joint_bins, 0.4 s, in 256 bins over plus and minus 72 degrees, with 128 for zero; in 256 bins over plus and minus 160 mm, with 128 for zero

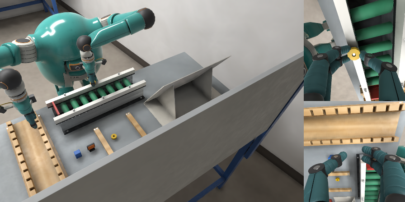R joints 127 89 -79 101 -69 101 41, 481 -320 184, 1 0 -100, -100 -1 -1, 31, tips 0 -25 145, 12 24 146, -12 24 146. L joints 143 47 -86 121 -62 77 83, 330 -1 126, -1 1 -100, 96 -29 -1, 16, tips 0 18 145, 12 -16 146, -12 -15 146. Torso joints 388. Base. Camera 1206 -263 984, -53 39 -75, 55 84 5

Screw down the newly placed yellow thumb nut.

129 128 128 128 128 129 128 64 128 128 128 128 128 128 128 128 128 118 127 140 128 123 138 41 3 128 128 128 128 128 128 128 128 128 127 128 128 128
